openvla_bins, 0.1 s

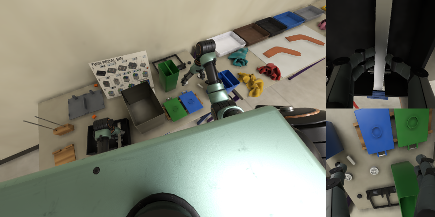R 202 -191 736, 0 42 91, -96 25 -12, 126, tips 0 -75 146, 12 74 147, -12 74 147. L -316 195 783, 1 46 89, 97 -20 9, 16, tips 0 16 145, 12 -17 146, -12 -17 146. Base. Camera 831, 0 -42 -91

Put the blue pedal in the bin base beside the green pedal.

128 128 128 128 128 128 255 128 128 128 128 128 128 128 128 128 128 128 129 128 128 128 3 128 128 128 128 128 128 128 128 128 128 128 128
